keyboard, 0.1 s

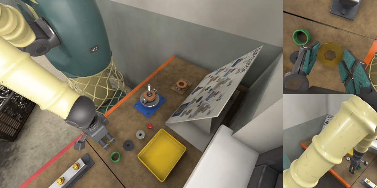R -195 534 188, 0 100 1, -73 0 68, 56. Base. Camera 588, -6 79 61, 100 7 0

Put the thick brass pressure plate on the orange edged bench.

> f8 x6
